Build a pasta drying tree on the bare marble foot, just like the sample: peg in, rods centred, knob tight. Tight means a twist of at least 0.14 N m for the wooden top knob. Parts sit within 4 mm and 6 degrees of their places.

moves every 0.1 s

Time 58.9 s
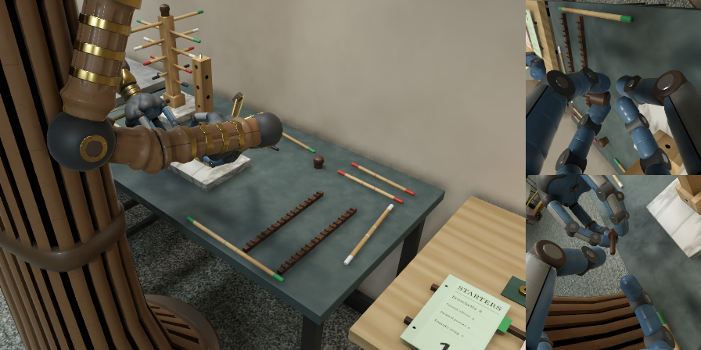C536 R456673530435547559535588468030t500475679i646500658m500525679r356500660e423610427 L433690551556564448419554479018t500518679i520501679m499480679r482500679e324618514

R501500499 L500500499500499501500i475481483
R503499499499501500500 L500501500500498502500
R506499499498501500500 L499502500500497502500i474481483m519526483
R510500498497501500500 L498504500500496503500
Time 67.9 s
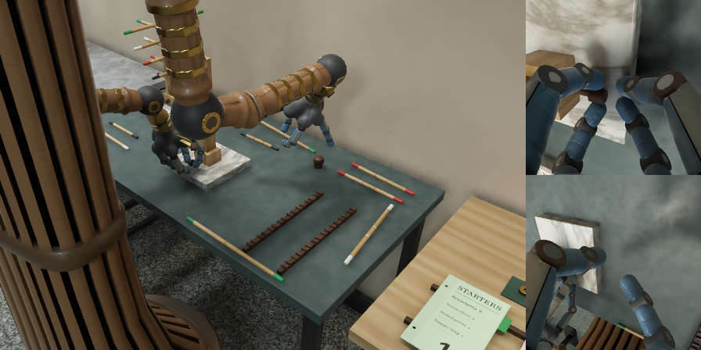C536 R519688568463587534497535407030t500475679i646500658m500525679r356500660e465623476 L442717570526593528509526404024t500518679i526501680m499474680r482500679e340617499

Li502501500m499498500
L499499499501500500500i502500500m500498500
L499499499501500499500i502500500m500498500
L499498500502500498500i502500500m500498500
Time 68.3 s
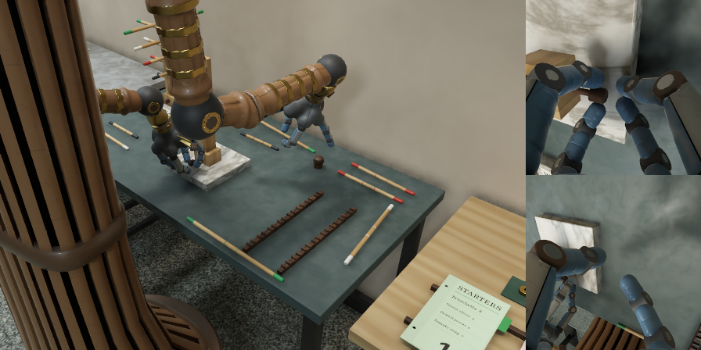C536 R519688568463587534497535406030t500475679i646500658m500525679r356500660e465623476 L442717570526592529510527404027t500518679i529502680m498471680r482500679e339617499

L499497500502500498500i502499500m501498500
L499496500503500498500i502499500m501498500
L498495500504501497500i502499500m501498500
L499495500504501497500i502499500m501498500
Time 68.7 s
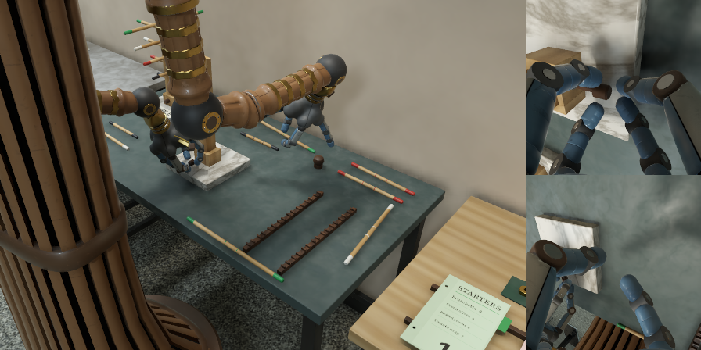C536 R519688568463587534497535407030t500475679i646500658m500525679r356500660e465623476 L442715571530590533510531405029t500518679i531501680m499469680r482500679e337616497

L500496500503500497500i502499500m501498500
L500497500503500497500i502499500m501498500
L499497501503500498500i502500500m500498500
L499498501502500498500i502500500m500498500
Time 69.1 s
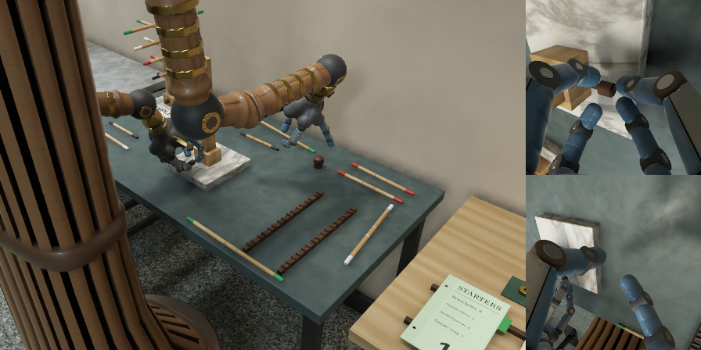C536 R518688568463587534497535407030t500475679i646500658m500525679r356500660e465623476 L442714571533587536511535407031t500518679i533500680m500467680r482500679e336615495

Li502500500m500498500
Li502500500m500498500
L499499499501500500500i502500500m500498500
Li502500500m500498500
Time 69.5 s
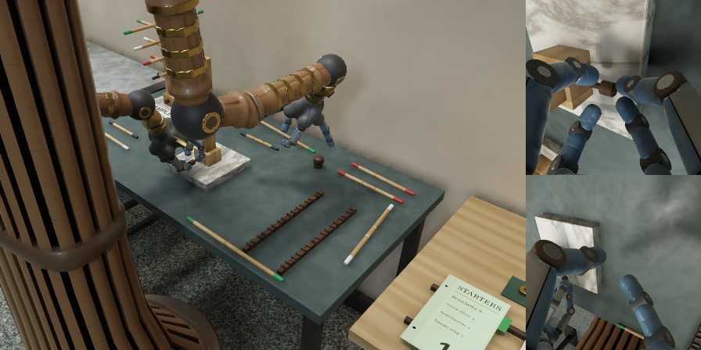C536 R518688568463587534497535406030t500475679i646500658m500525679r356500660e465623476 L442713571533587537511535407033t500518679i535500680m500465680r482500679e336615494

Li502500500m500498500
L499500500i506500499m500495499
Lm500494499
L499500501i506500500m500494500
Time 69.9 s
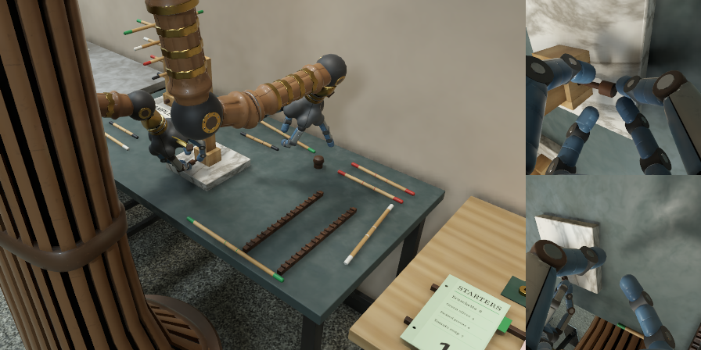C536 R519688568463587534497535407030t500475679i646500658m500525679r356500660e465623476 L442714571533587537511536407038t500518679i540500679m500460679r482500679e336615494

L499499501501500499500i508500501m500492501
L499499500502500498500i509500501m500491501
L499499500502500498500i509500501m500492501
L499499500503500497500i509500501m500492501
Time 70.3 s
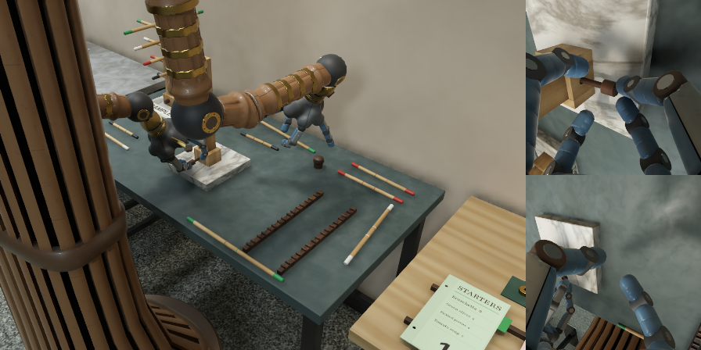C536 R518688568463587534497535407030t500475679i646500658m500525679r356500660e465623476 L442713572536585539512538408047t500518679i550500680m500451680r482500679e335615493

L500499500503500497500i509500500m500492500
L500500499503500498500i508500500m500492500
L500500499503500498500i508500500m500492500e495499502
L499500499502500498500i509500500m500492500e493500504
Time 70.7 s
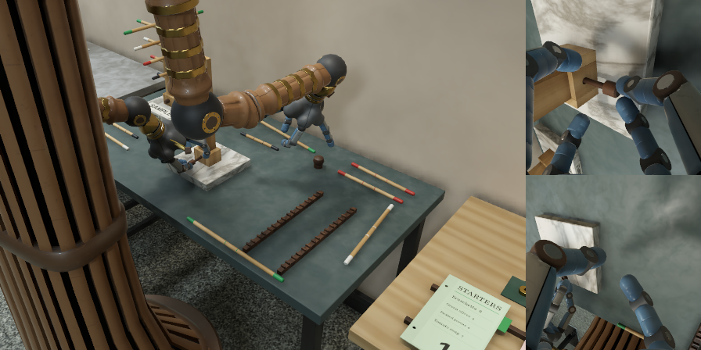C536 R519688568463587534497535407030t500475679i646500658m500525679r356500660e465623476 L443713572538582543513541410056t500518679i559500680m500442680r482500679e334614492

Li509500500m500492500
R498499500 L499500500501500499500i508500500m500492500
Li508500499m500492499
Li508500499m500492499
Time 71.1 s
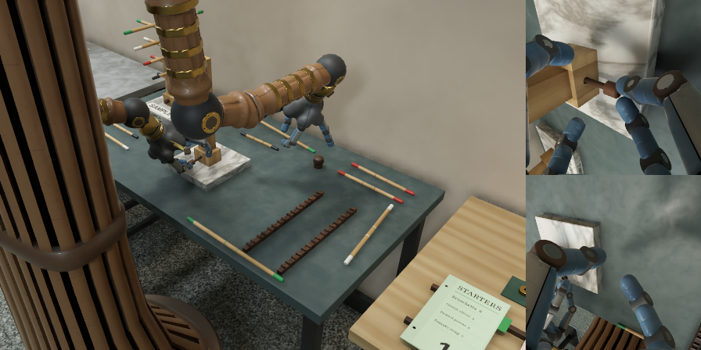C536 R518688568463587534497535406030t500475679i646500658m500525679r356500660e465623476 L443713572539581544514542410065t500518679i569500680m500433680r482500679e333614493

Li507500499m500492499
Lm500493499
hold
hold
hold
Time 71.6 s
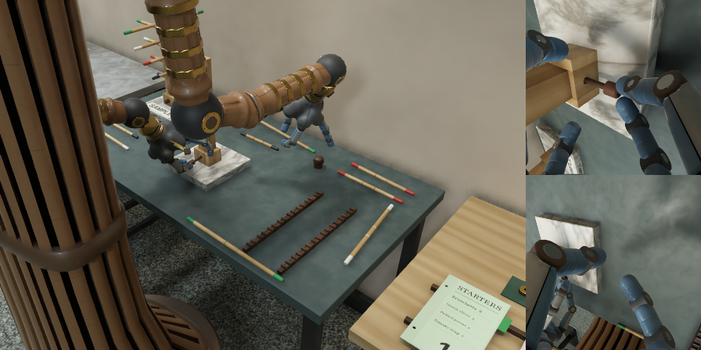C536 R518688568463587534497535406030t500475679i646500658m500525679r356500660e465623476 L443713572539581544514542410073t500518679i574500679m500425679r482500679e333614493

L500499501
L501498501
L502499502
L502500502
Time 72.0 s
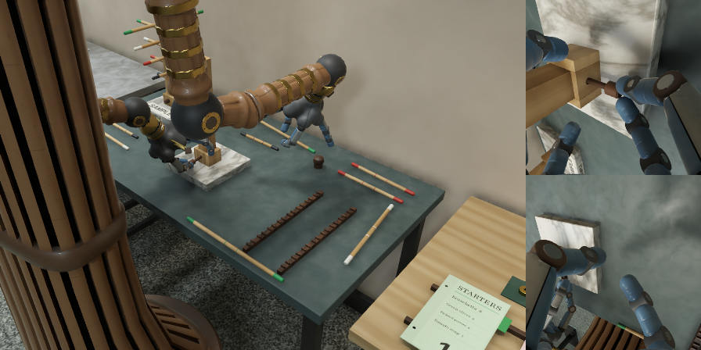C536 R518688568463587534497535407030t500475679i646500658m500525679r356500660e465623476 L443713573539581544514542410073t500518679i574500679m500425679r482500679e334614493

L501500502
L501500502
L501500502
L502500502
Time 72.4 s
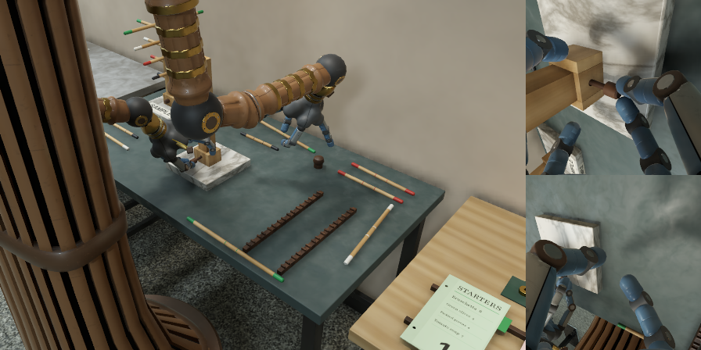C536 R518688568463587534497535407030t500475679i646500658m500525679r356500660e465623476 L444713574539581544514542410073t500518679i574500679m500425679r482500679e334615494

L502499502
L501499503
L501499503
L501499502
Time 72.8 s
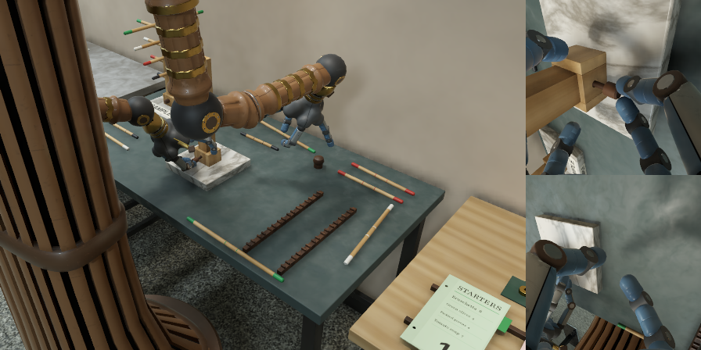C536 R518688568463587534497535406030t500475679i646500658m500525679r356500660e465623476 L445713575539581544514542410073t500518679i574500679m500425679r482500679e335615495

L501499501
L501500501
L501500502
L501500502
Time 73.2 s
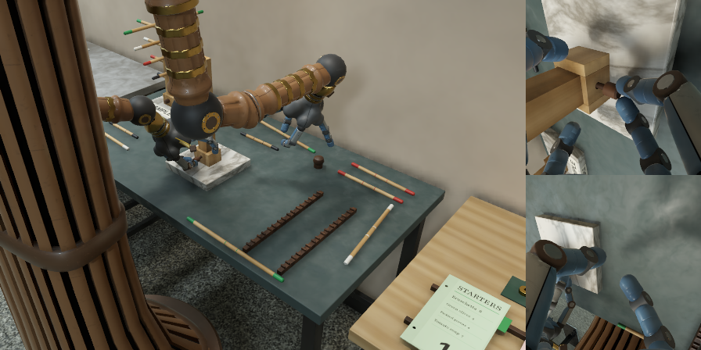C536 R518688568463587534497535407030t500475679i646500658m500525679r356500660e465623476 L446713576539581544514542410073t500518679i574500679m500425679r482500679e336616496

L501500502
L501499502
L501499502
L501499503
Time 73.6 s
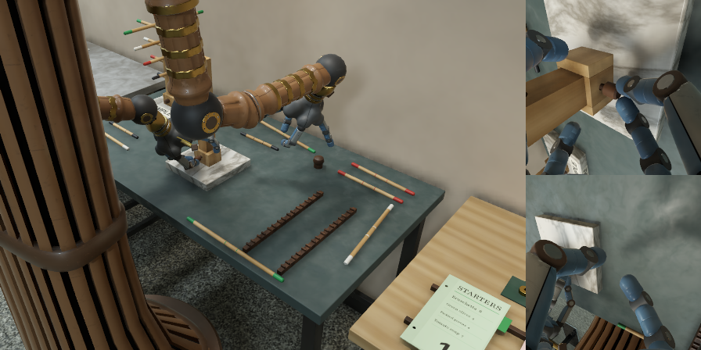C536 R518688568463587534497535406030t500475679i646500658m500525679r356500660e465623476 L447713577539581544514542410073t500518679i574500679m500425679r482500679e337616497

L502500503
L502500503
L502500502
L501500502
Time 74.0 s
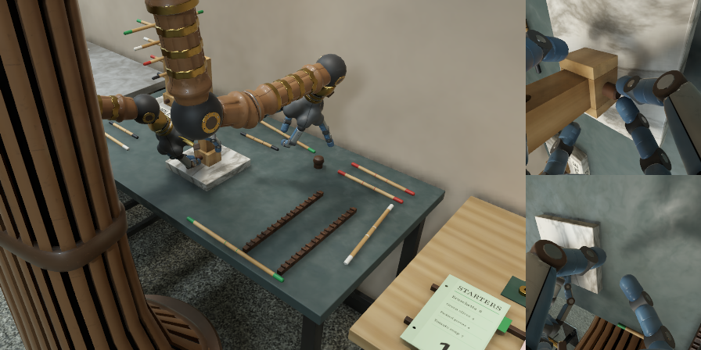C536 R518688568463587534497535406030t500475679i646500658m500525679r356500660e465623476 L448713578539581544514542410073t500518679i574500679m500425679r482500679e338617498

L501500502
L502499502
L502499502
L502499503
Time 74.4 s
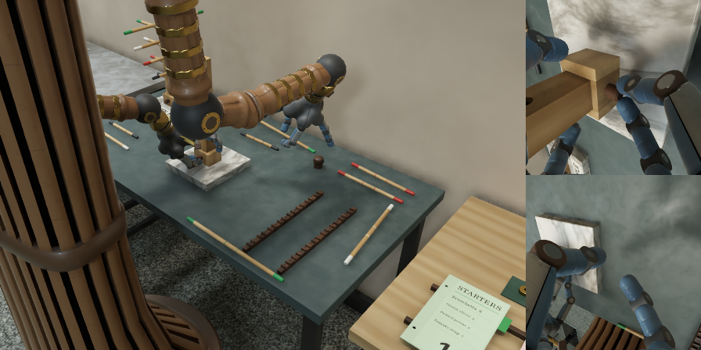C536 R518688568463587534497535407030t500475679i646500658m500525679r356500660e465623476 L449713579539581544514542410074t500519679i574500679m500425679r481500680e338617499

Lr502500499
hold
Lt500498499
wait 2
L500498502t500499499i495500500m500506500r502500499
L499498501i489500500m500511500
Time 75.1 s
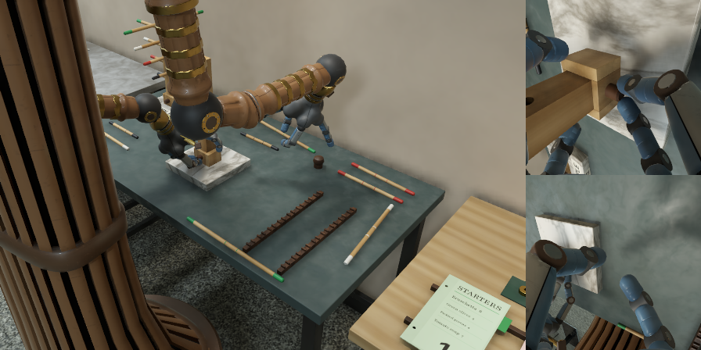C536 R518688568463587534497535407030t500475679i646500658m500525679r356500660e465623476 L449713579539581543514542410073t500520679i572500679m500427679r480501680e338617499

L497497498i488500500m500512500
L495495496i488500500m500512500
L493494492t500499500i488500500m500512500
L491494490i488500500m500512500
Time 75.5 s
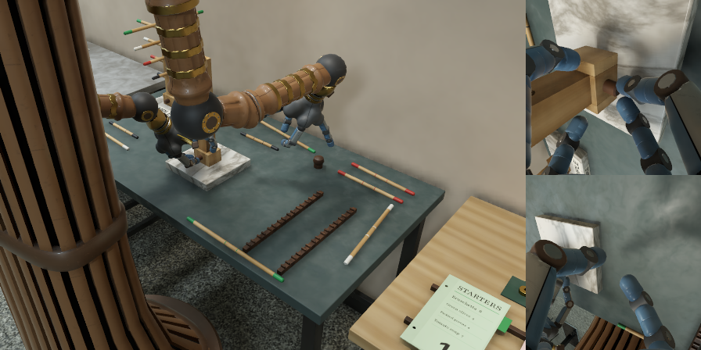C536 R518688568463587534497535406030t500475679i646500658m500525679r356500660e465623476 L447711577539581544514542410057t500519679i558500679m500442679r482500679e337616497

L489493489i487500500m500512500
L488493488i487500500m500512500
L487492491i487500500m500512500
L484493494i487500500m500512500
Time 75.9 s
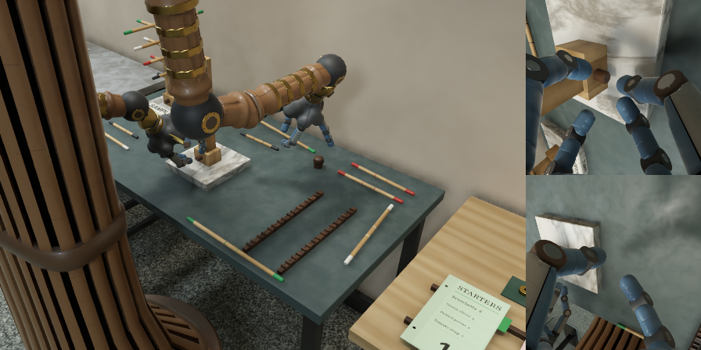C536 R518688568463587534497535407030t500475679i646500658m500525679r356500660e465623476 L442708573539581544514542410043t500519679i543500679m500456679r482500679e332613492

L481493500500501500500i487500500m500512500
L479494505500501501500i489500500m500512500
L476494512500502502500i494500500m500505500
L474495516500504503500i496500499m500506500
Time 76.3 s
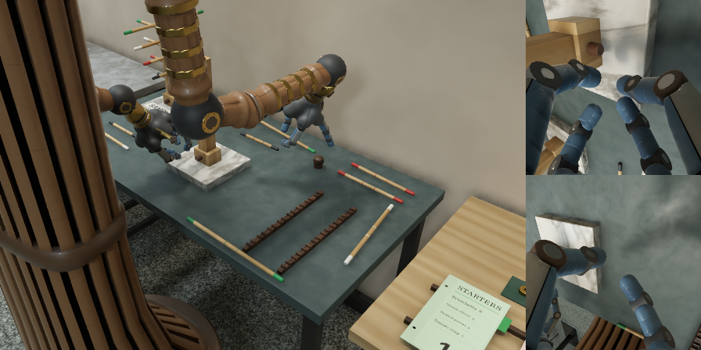C536 R518688568463587534497535407030t500475679i646500658m500525679r356500660e465623476 L432706576539582542510542410032t500519679i531500679m500467679r482500679e326611491

L473495519501507505500t500506500i493500499m500508500r493500500e480500515
L472495521501508507500t500511500i498500500m500503500r488500500e481500518
L471496522501510508500
L471497523501511509500i502500500
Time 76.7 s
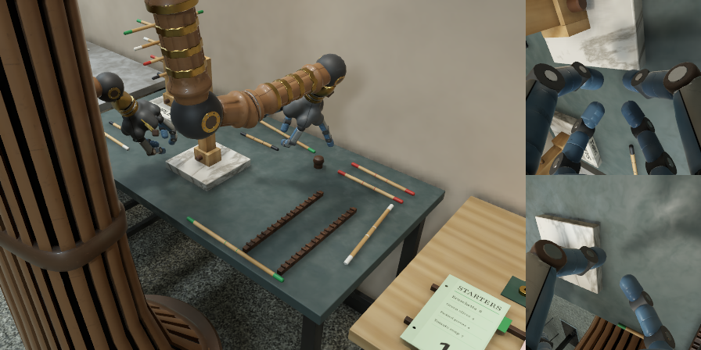C536 R518688568463587534497535407030t500475679i646500658m500525679r356500660e465623476 L420704585536585538493543410038t500529679i528500679m500471679r472500679e317611498

L472497522501512509500
L474496522501512509500
L474499523500512509500
L475500524500512509500
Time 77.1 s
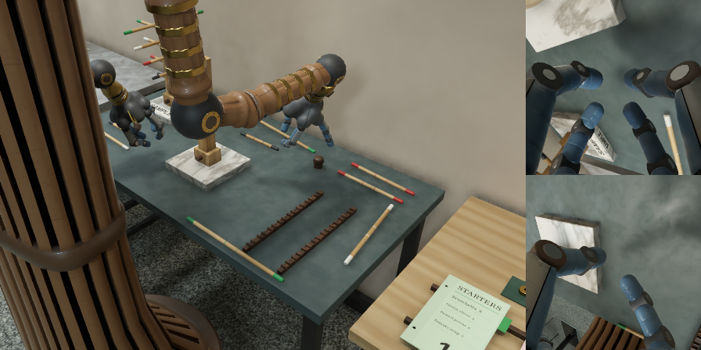C536 R518688568463587534497535406030t500475679i646500658m500525679r356500660e465623476 L408703596531589533470542414040t500530679i529500679m500470679r470500679e311611506

L476501523500513509500
L476502521500513509500
L475501520500513509500e493502521
L475500520499513508500
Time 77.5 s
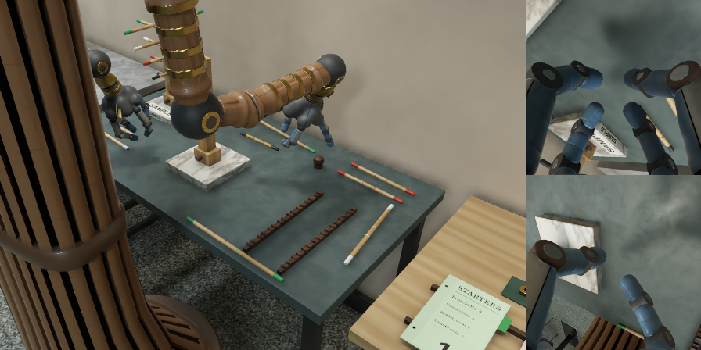C536 R518688568463587534497535406030t500475679i646500658m500525679r356500660e465623476 L398704605525593527448536423040t500530679i530500679m500470679r470500679e308612515

L476500521499513508500
L478501522499513508500
R500500499 L480502523499513507500
L482502524499513507500
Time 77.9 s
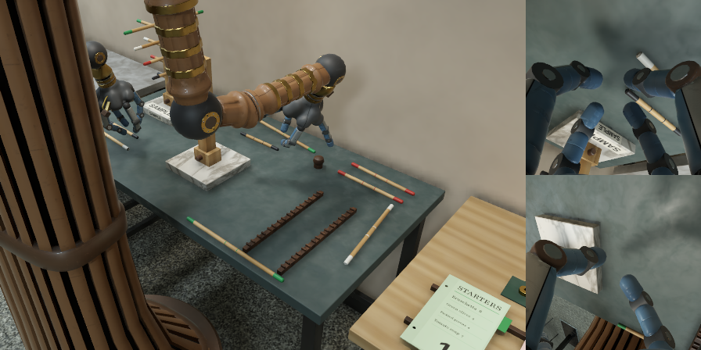C536 R518688568463587534497535406030t500475679i646500658m500525679r356500660e465623476 L388705615520596520430528434040t500530679i530500679m500470679r470500679e308613523

L481502524499514507500
L480503524498514507500e504503524
L480504524498514507500
L480505524498514506500
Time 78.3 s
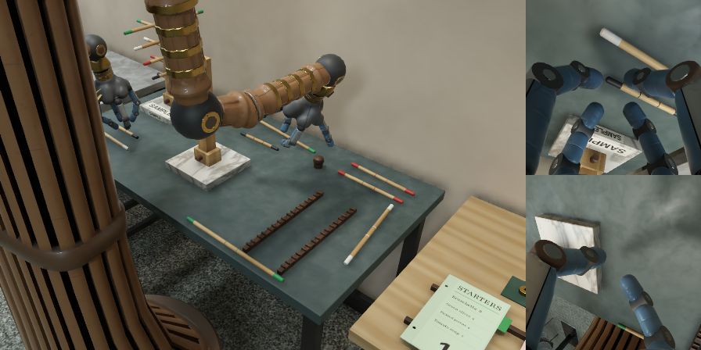C536 R518688568463587534497535406030t500475679i646500658m500525679r356500660e465623476 L379707626514598514415519451040t500530679i530500679m500470679r470500679e310614533

L481505524498513506500
L482505523498513506500
L484506523498514506500e509502525
L485506524498514505500
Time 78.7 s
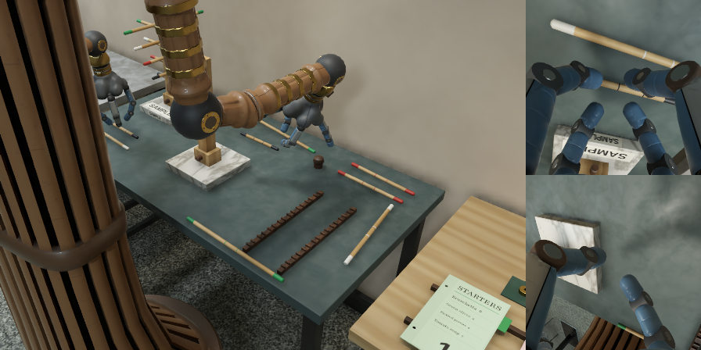C536 R518688568463587534497535406030t500475679i646500658m500525679r356500660e465623476 L372710637508599507405510470040t500530679i530500679m500470679r470500679e314616543

L486507524498514505500
L486508524498513505500
L486509525498511504500
L484510525499509503500
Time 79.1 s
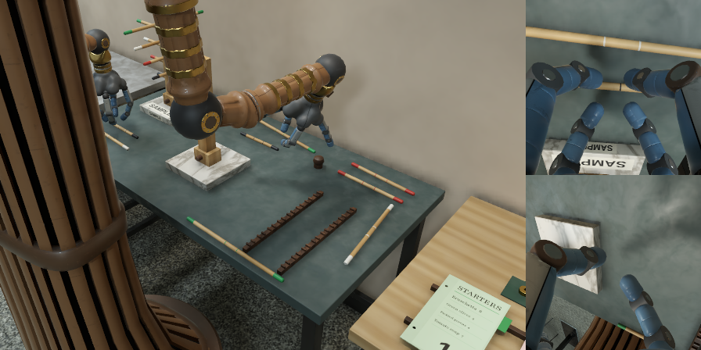C536 R518688568463587534497535406030t500475679i646500658m500525679r356500660e465623476 L365714648503600501401503488040t500530679i530500679m500470679r470500679e318615556

L484511525499507503500
L486511524500506502500
L489508521
L492506516501501500500
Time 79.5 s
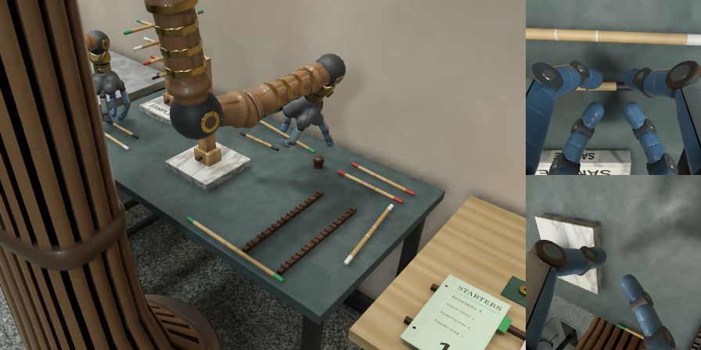C536 R518688568463587534497535406030t500475679i646500658m500525679r356500660e465623476 L360719658500600499400500496040t500530679i530500679m500470679r470500679e318611569

L494503510
L498501506
L499499502
hold
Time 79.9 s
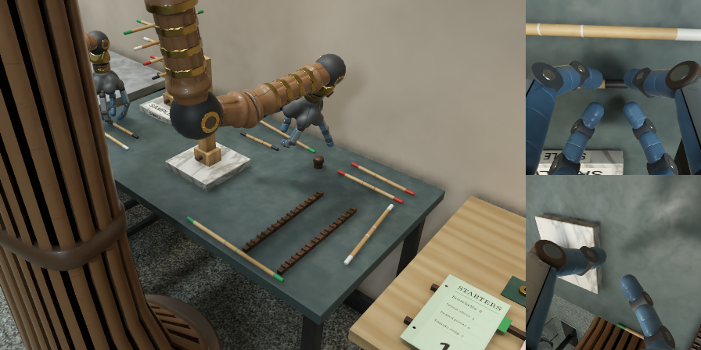C536 R518688568463587534497535406030t500475679i646500658m500525679r356500660e465623476 L359720661500600500400500496040t500530679i530500679m500470679r470500679e318610573

hold
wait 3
L500498498
hold
L500499498
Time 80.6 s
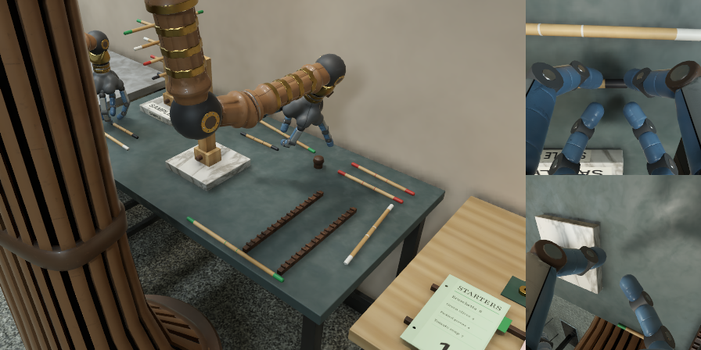C536 R518688568463587534497535406030t500475679i646500658m500525679r356500660e465623476 L359720661501600500400501496040t500530679i530500679m500470679r470500679e318610573

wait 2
Lt500497500i497500500m500503500r503500500
Lt500494500i495500500m500506500r505500500
L501500499i495500500
L501502499t500498499i498500499m500503499r502500499
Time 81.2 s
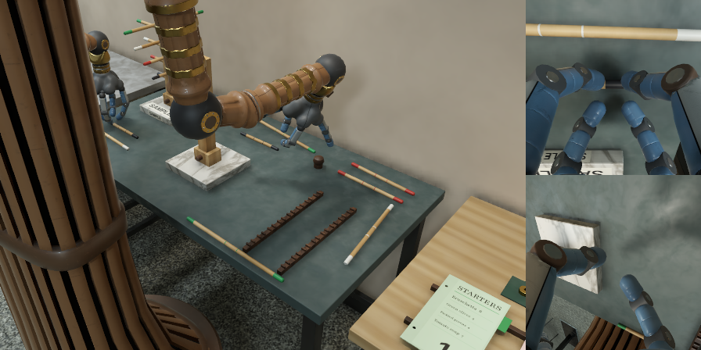C536 R518688568463587534497535406030t500475679i646500658m500525679r356500660e465623476 L359720661501600500400501496031t500525679i526500679m500474679r474500679e318610573

L501503500t500495497i492500496m500508496r508500496
L500503499t500499500i499500500m500501500r502500500
L500504498t500500501
L500505497
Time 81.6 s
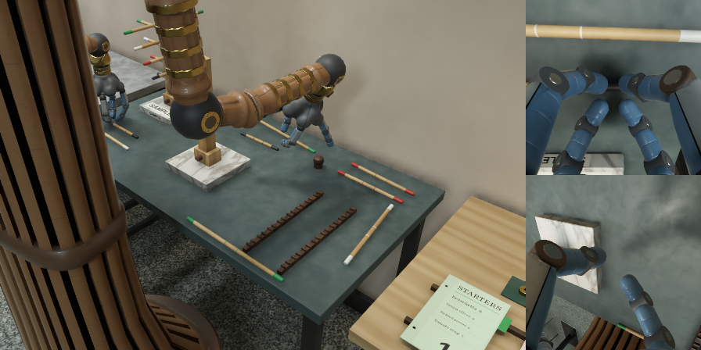C536 R518688568463587534497535406030t500475679i646500658m500525679r356500660e465623476 L359722661500600500400500496025t500523678i523500678m500477678r477500678e319610573

L500505497i501500501
L501504498
L501503499
L501503500
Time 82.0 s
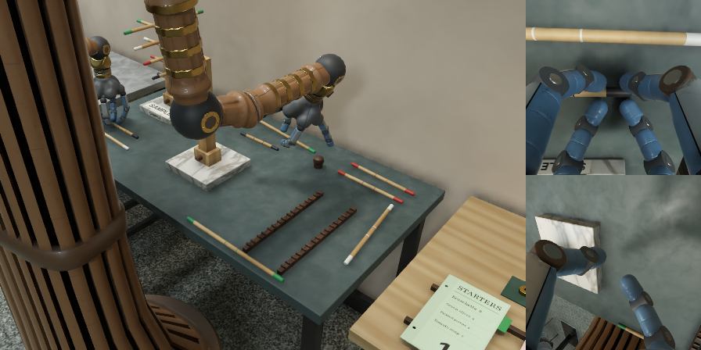C536 R518688568463587534497535406030t500475679i646500658m500525679r356500660e465623476 L359725660500600500400500496027t500523679i524500679m500477679r476500679e320610574

L500503500
L500502499
L500499499
Lt500501500
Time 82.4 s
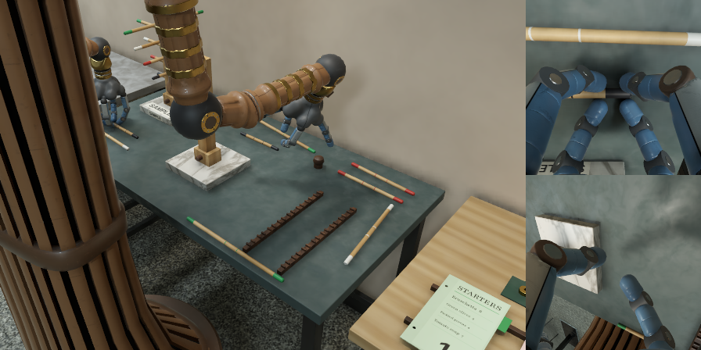C536 R518688568463587534497535406030t500475679i646500658m500525679r356500660e465623476 L359726661500600500400500496027t500523679i524500679m500477679r476500679e320610575

hold
hold
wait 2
L500499498t500497500i496500500m500503500r503500500
Lt500491500i491500500m500509500r509500500
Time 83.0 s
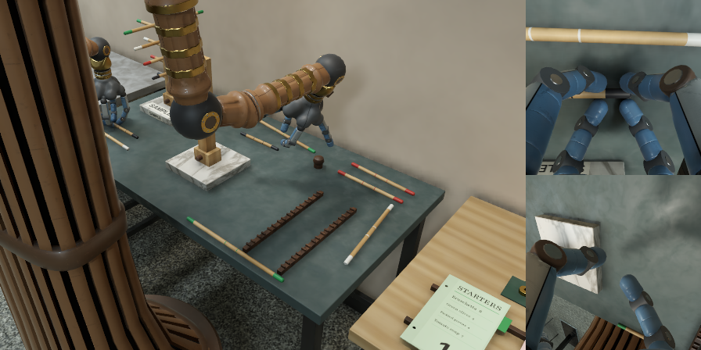C536 R518688568463587534497535406030t500475679i646500658m500525679r356500660e465623476 L359726661500600500400500496025t500523679i522500679m500478679r477500679e320610575

L500500499t500497500i498500499m500502499r502500499
Lt500495497i492500496m500508496r508500496
Lt500497497i493500496m500507496r507500496
Lt500496498
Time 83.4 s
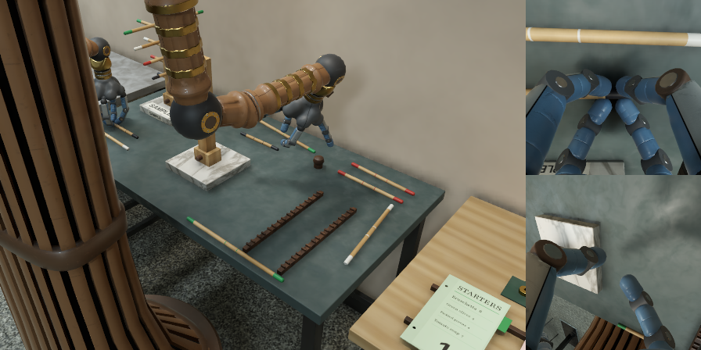C536 R518688568463587534497535406030t500475679i646500658m500525679r356500660e465623476 L359726661500600500400500496015t500518677i517501677m499483677r483499677e320610575

Lm501505498
L500500498r504502499
Li496498499m502504499
Lr503503499
Lt500497498
hold
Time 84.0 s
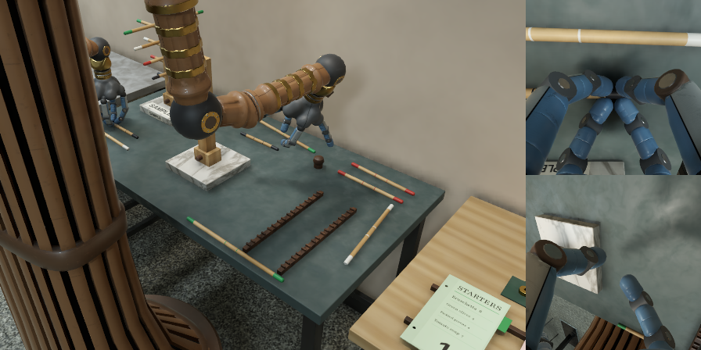C536 R518688568463587534497535406030t500475679i646500658m500525679r356500660e465623476 L359726661501600500400501496012t500517677i516501678m499484678r484499678e320610575

hold
Li496497498m503503498r504504498
L500500499
hold
hold
hold
Li496496497m504503498r504504498
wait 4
L500498498
L500496498
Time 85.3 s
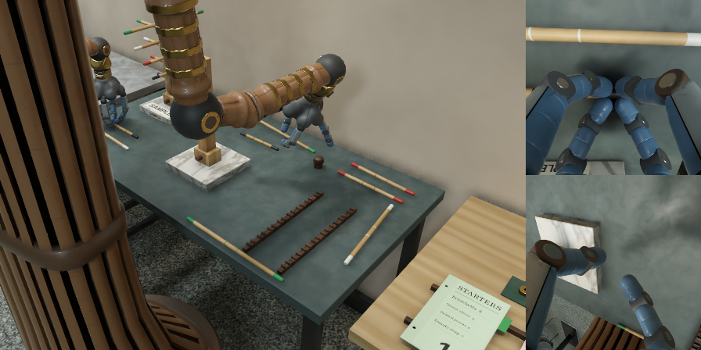C536 R518688568463587534497535406030t500475679i646500658m500525679r356500660e465623476 L359725661500600500400500496012t500516677i516501677m500484677r484500677e320610574

L499495499
L500494499t500498499i494500497m500506497r505499497
L501493499t500497499i493500497m500507497r506499497
L501494499t500496499i492499496m500508496r507499496
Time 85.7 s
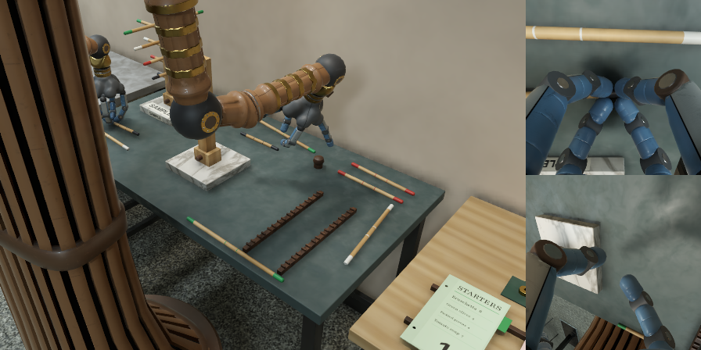C536 R518688568463587534497535406030t500475679i646500658m500525679r356500660e465623476 L359723661500600500400500496010t500516676i515501677m499485677r485500677e319610574

L500496499t500496498i492499495m501508495r508500495
Lt500495498i491498495m502509495r509501495
Lt500495497i490498494m502510494r510501494
hold
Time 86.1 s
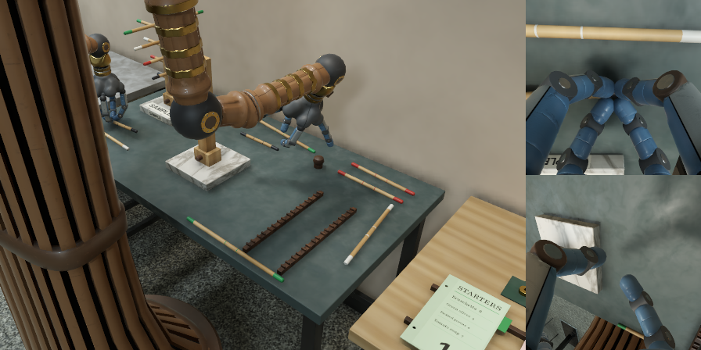C536 R518688568463587534497535406030t500475679i646500658m500525679r356500660e465623476 L359723661500600500400500496008t500514676i514503676m498486676r486498676e319610574

hold
L501498498i491497495
L503498497
L505498495500501501500
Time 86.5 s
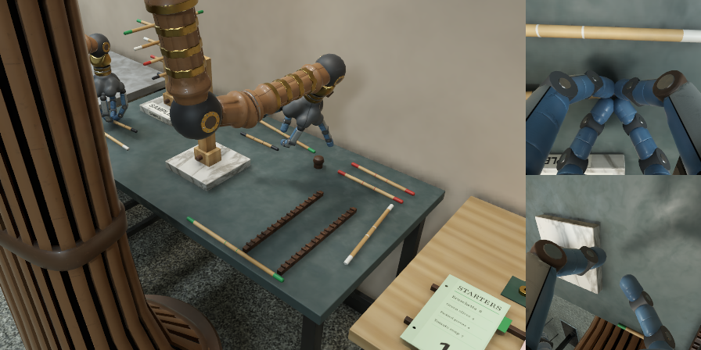C536 R518688568463587534497535406030t500475679i646500658m500525679r356500660e465623476 L360722660501600500400501496008t500514676i514503676m498486676r486498676e319610573

L508496494
L511495494501500501500
L513496493
L515496490501500501500
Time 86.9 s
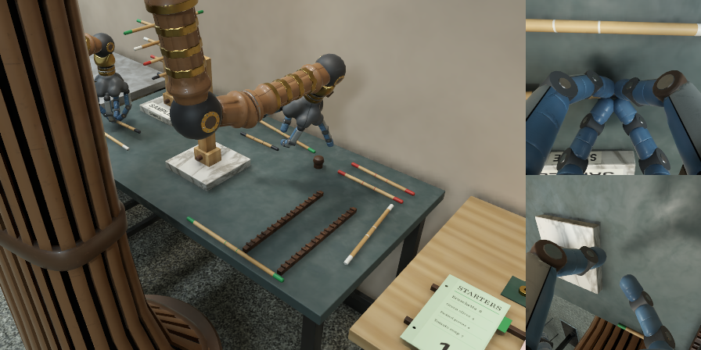C536 R518688568463587534497535406030t500475679i646500658m500525679r356500660e465623476 L364721658499600501400499496008t500514676i514503676m498486676r486498676e320611572

L517495489
L518495488501500501500
L517495489
L517495489501500501500
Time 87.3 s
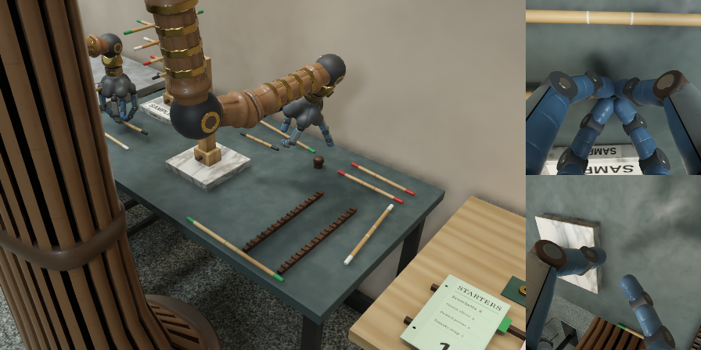C536 R518688568463587534497535406030t500475679i646500658m500525679r356500660e465623476 L371719654498600502400498497008t500514676i514503676m498486676r486498676e322613568

L517495489e509505493
L516494489501500501500
L515493489
L517493488501500501500
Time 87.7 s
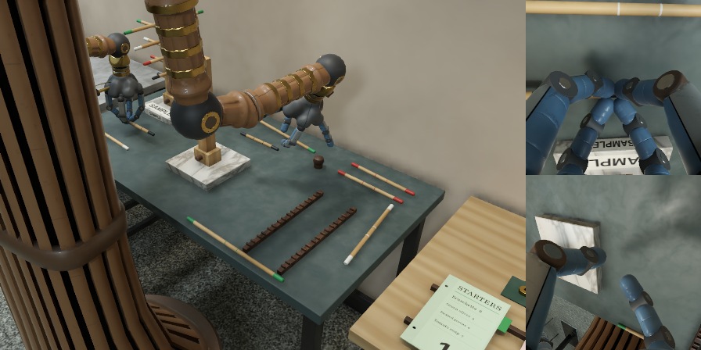C536 R518688568463587534497535406030t500475679i646500658m500525679r356500660e465623476 L378717649496600504400497497008t500514676i514503676m498486676r486498676e324615565

L516494489501500502500
L515495490
L514496491
L511497492501500501500
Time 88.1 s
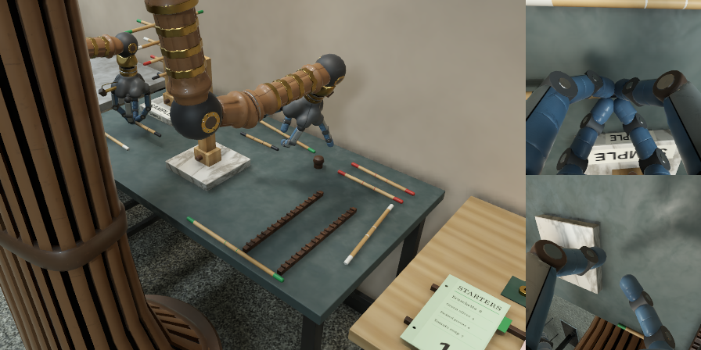C536 R518688568463587534497535406030t500475679i646500658m500525679r356500660e465623476 L385715645495600505400495497008t500514676i514503676m498486676r486498676e327616563

L508498494
L504498495
L502498496
hold
